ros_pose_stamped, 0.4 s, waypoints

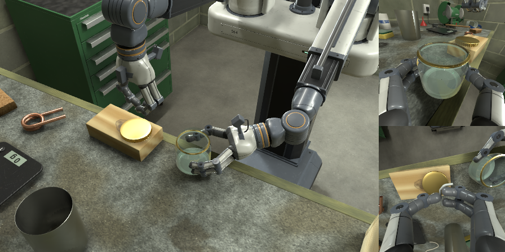R 693 -137 127, 0 0 -100, 6 100 0, 1, tips 0 -10 129, 12 8 130, -12 8 130. L 678 2 38, 63 -75 -21, -76 -64 0, 76, tips 0 48 145, 12 -46 146, -12 -45 146. Camera 1131 292 645, -60 -40 -69, -54 84 -1
right_pose: {position: {x: 0.6934, y: -0.1369, z: 0.1269}, orientation: {x: -0.032, y: -0.999, z: 0.000, w: 0.001}}
right_gripper: {position: 0.0013}
right_thumb: {thumb_x: 0.0000, thumb_y: -0.0104, thumb_z: 0.1293}
right_index: {index_x: 0.0115, index_y: 0.0081, index_z: 0.1301}
right_middle: {middle_x: -0.0115, middle_y: 0.0080, middle_z: 0.1301}
left_pose: {position: {x: 0.6779, y: 0.0022, z: 0.0382}, orientation: {x: 0.705, y: -0.329, z: 0.570, w: 0.264}}
left_gripper: {position: 0.0760}
left_thumb: {thumb_x: 0.0000, thumb_y: 0.0477, thumb_z: 0.1452}
left_index: {index_x: 0.0115, index_y: -0.0458, index_z: 0.1464}
left_middle: {middle_x: -0.0115, middle_y: -0.0450, middle_z: 0.1461}

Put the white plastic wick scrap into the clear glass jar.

right_pose: {position: {x: 0.6880, y: -0.0750, z: 0.1301}, orientation: {x: -0.048, y: -0.999, z: 0.000, w: -0.002}}
right_gripper: {position: 0.0000}
right_thumb: {thumb_x: 0.0000, thumb_y: -0.0083, thumb_z: 0.1279}
right_index: {index_x: 0.0115, index_y: 0.0074, index_z: 0.1289}
right_middle: {middle_x: -0.0115, middle_y: 0.0065, middle_z: 0.1306}
left_pose: {position: {x: 0.6778, y: 0.0023, z: 0.0383}, orientation: {x: 0.707, y: -0.328, z: 0.567, w: 0.266}}
left_gripper: {position: 0.0613}
left_thumb: {thumb_x: 0.0000, thumb_y: 0.0110, thumb_z: 0.1374}
left_index: {index_x: 0.0115, index_y: -0.0168, index_z: 0.1394}
left_middle: {middle_x: -0.0115, middle_y: -0.0141, middle_z: 0.1407}
